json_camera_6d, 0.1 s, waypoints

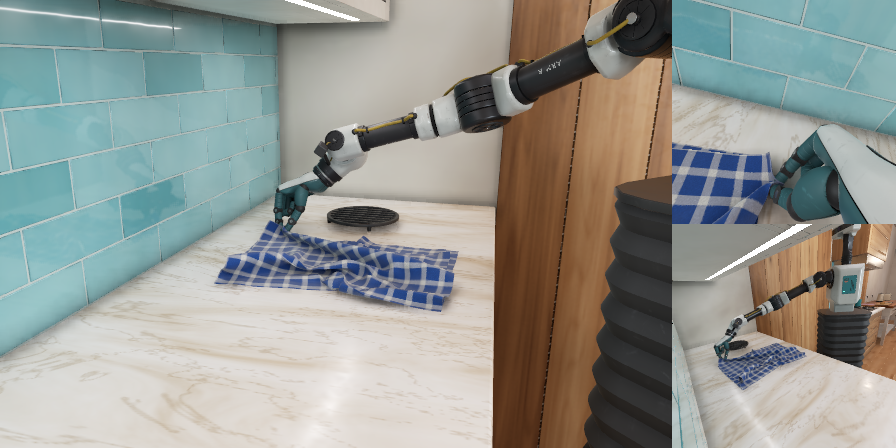R -116 6 1262, -24 97 -8, -90 -19 40, 0, tips 15 39 124, 16 54 125, 6 44 64, -10 43 57, -22 41 52. Camera 376, 0 -96 -27
{"arm": {"position": [-0.116, 0.006, 1.262], "rotation": [-0.367, -0.169, -0.915, -0.899, -0.188, 0.395], "gripper": 0.000, "thumb": [0.015, 0.039, 0.124], "index": [0.016, 0.054, 0.125], "middle": [0.006, 0.044, 0.064], "ring": [-0.010, 0.043, 0.057], "little": [-0.022, 0.041, 0.052]}}

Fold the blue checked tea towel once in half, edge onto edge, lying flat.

{"arm": {"position": [-0.117, 0.007, 1.263], "rotation": [-0.370, -0.174, -0.913, -0.896, -0.193, 0.400], "gripper": 0.000, "thumb": [0.016, 0.045, 0.122], "index": [0.017, 0.048, 0.123], "middle": [0.006, 0.044, 0.063], "ring": [-0.010, 0.043, 0.057], "little": [-0.022, 0.042, 0.051]}}
